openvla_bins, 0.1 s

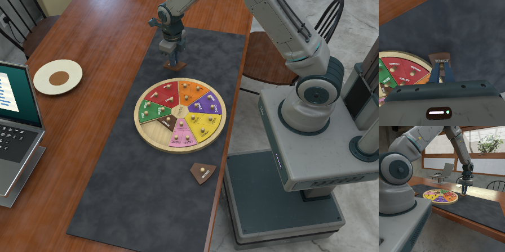R -59 -249 1214, 1 56 83, 49 -72 49, 12. Base. Camera 1661, -1 -57 -82

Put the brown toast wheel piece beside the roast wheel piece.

125 142 115 128 113 107 0 128 128 128
